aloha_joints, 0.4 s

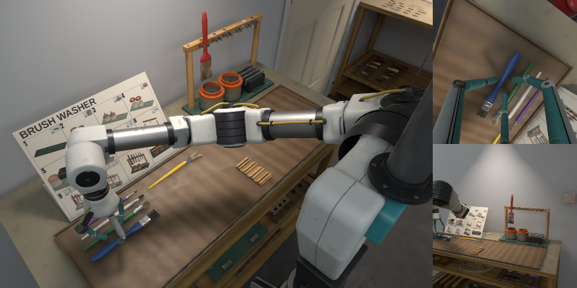R joints 65 -15 -69 59 -126 98 -114, 467 269 39, 0 0 -100, 100 0 0, 39, tips 0 -26 200, 22 13 200, -23 13 199. Torso joints 380. Base. Camera -30 386 851, 49 -50 -72, -70 -71 2
[1.139, -0.263, -1.209, 1.028, -2.207, 1.711, -1.984, 0.22, 0.000, -0.026, 0.200, 0.022, 0.013, 0.200, -0.023, 0.013, 0.199, 0.380, 0.000, 0.000, 0.000]

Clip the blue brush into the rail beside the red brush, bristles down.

[1.131, -0.260, -1.214, 1.030, -2.208, 1.709, -1.974, 0.23, 0.000, -0.026, 0.199, 0.023, 0.013, 0.199, -0.023, 0.013, 0.199, 0.380, 0.000, 0.000, 0.000]
